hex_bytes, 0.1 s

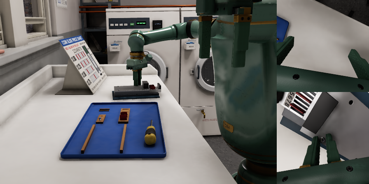R -9 305 1362, 0 100 -1, -58 -1 -81, 14. L 150 69 531, 0 100 0, 25 0 -97, 110. Base. Camera 355, 0 25 97, 100 2 0

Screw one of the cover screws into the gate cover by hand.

8017FB803800800800E6C800800800800800800000800800800
